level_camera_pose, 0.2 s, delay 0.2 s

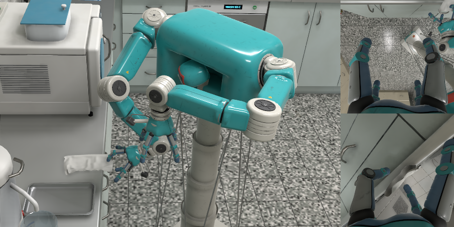R -164 1264 1398, -86 51 -6, -51 -86 -3, 46, tips 0 -29 123, 98 0 106, 0 30 123, -98 0 107. L 10 937 1119, 0 100 0, -75 0 66, 126, tips 0 73 123, 73 0 123, 0 -73 123, -73 0 123. Camera 1263, 3 58 81, 100 -5 0
R459816600414551494449414497046t500500500i500500500m500500500r500500500 L502734530500600500425500566126t500500500i500500500m500500500r500500500

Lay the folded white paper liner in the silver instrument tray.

R452818600412547494453412498046r499500499
